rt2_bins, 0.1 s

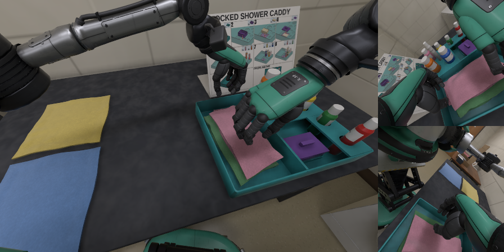R 367 -118 144, 0 0 -100, -35 94 0, 29, tips 15 25 124, 21 69 125, 4 69 125, -13 69 122, -28 71 109. L 529 -63 143, 0 0 -100, -35 94 0, 27, tips 15 -26 124, 21 -67 125, 4 -68 125, -12 -68 122, -27 -70 109. Base. Head 6 37. Camera 180 8 388, 64 8 -77, 10 -100 -2

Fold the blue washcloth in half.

0 127 134 127 128 128 128 161 128 124 128 128 132 128 128 131 128 128 132 128 128 132 128 127 134 127 128 128 128 166 128 131 128 128 124 128 128 124 128 128 124 128 128 124 128 128 128 128 128 128
